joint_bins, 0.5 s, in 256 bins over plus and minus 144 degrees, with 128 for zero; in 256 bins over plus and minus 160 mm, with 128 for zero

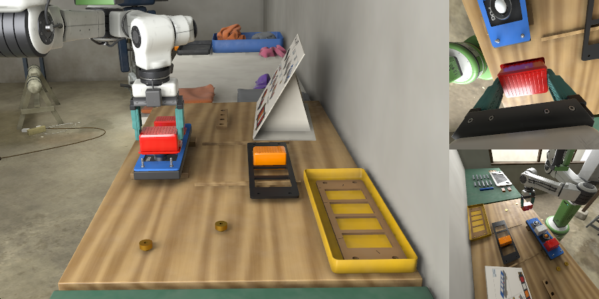R joints -94 85 93 138 -83 -94 35, 557 133 161, -1 6 -100, 98 18 0, 85. Torso joints 473. Base. Camera 937 -939 533, -20 92 -35, 98 20 -3

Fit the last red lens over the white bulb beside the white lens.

112 130 129 123 130 131 149 204 128 128 128 128
